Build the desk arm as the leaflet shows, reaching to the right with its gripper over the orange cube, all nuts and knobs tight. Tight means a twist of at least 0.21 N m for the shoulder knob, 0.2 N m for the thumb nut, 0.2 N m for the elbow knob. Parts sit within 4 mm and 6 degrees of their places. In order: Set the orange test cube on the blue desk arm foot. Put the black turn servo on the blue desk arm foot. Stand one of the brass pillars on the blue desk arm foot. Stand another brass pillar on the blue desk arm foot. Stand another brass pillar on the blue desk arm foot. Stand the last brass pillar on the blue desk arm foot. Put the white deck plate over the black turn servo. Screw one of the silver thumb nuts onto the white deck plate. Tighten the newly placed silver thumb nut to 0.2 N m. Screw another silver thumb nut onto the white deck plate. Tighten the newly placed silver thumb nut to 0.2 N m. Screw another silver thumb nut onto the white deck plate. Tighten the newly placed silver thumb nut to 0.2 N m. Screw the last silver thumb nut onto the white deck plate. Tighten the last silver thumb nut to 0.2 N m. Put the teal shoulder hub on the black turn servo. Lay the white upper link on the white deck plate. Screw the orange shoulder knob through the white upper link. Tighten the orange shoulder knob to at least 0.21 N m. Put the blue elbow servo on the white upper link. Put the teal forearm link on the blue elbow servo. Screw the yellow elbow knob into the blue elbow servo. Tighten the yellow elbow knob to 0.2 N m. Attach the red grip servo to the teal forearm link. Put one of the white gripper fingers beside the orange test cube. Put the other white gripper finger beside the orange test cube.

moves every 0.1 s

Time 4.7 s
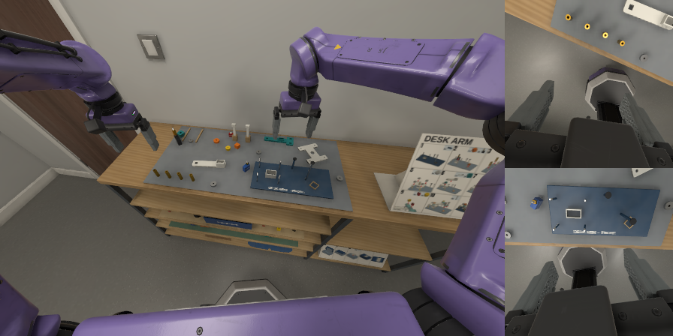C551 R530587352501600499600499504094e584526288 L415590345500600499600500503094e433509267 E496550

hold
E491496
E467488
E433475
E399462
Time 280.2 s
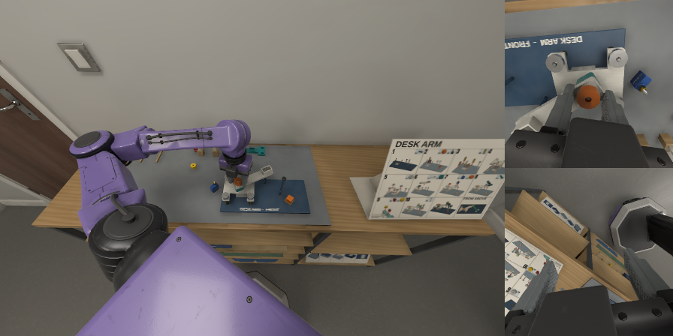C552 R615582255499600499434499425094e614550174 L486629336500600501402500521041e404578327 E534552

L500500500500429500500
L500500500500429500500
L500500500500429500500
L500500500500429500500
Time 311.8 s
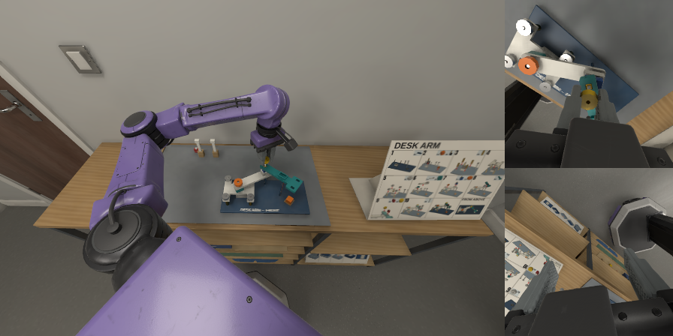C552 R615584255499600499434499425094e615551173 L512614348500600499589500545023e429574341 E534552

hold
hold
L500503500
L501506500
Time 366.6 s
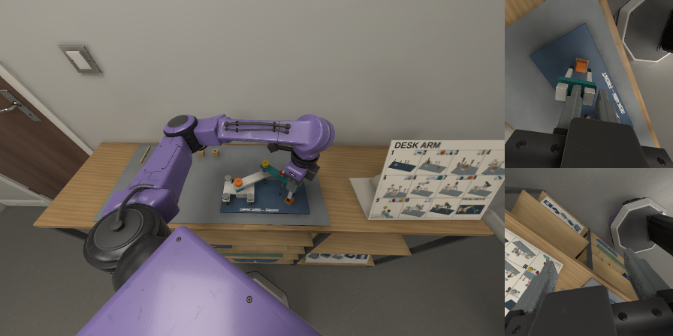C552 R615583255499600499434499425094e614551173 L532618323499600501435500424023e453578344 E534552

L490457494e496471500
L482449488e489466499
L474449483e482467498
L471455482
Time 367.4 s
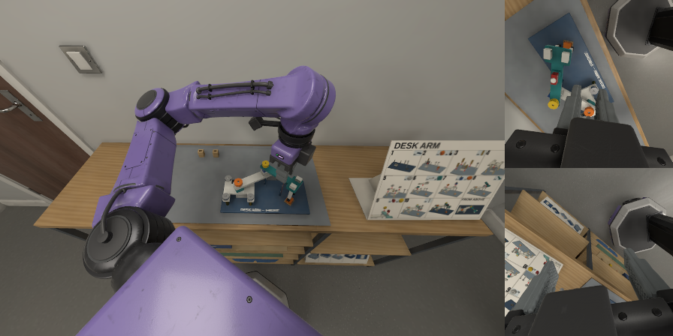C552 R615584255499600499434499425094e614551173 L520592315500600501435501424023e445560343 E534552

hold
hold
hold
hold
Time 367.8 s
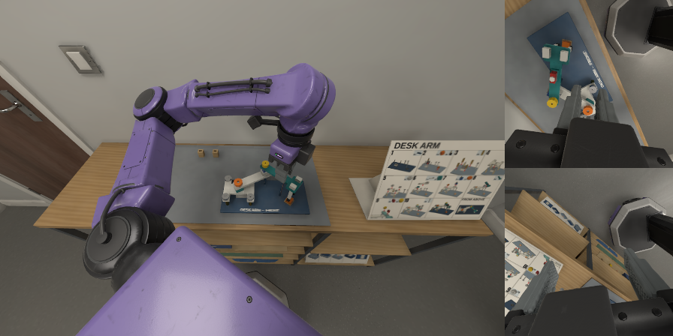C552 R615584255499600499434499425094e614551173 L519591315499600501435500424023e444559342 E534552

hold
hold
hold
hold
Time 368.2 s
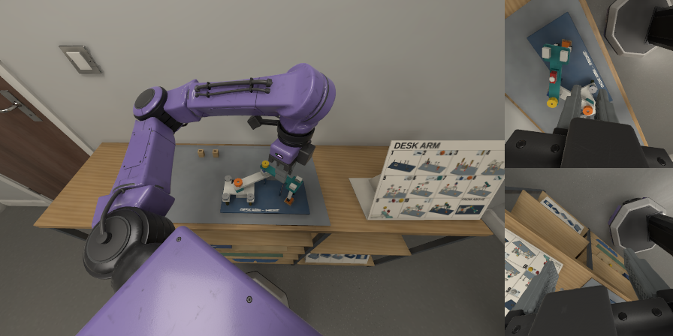C552 R615584255499600499434499425094e614551173 L519591315499600501435500424023e444559342 E534552

hold
hold
hold
hold
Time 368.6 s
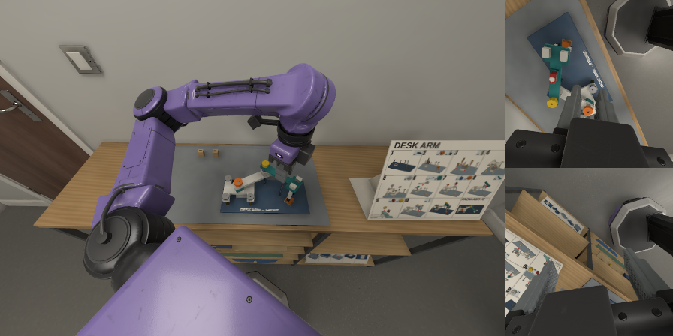C552 R615584255499600499434499425094e614551173 L519591315499600501435500424023e444559342 E534552

done
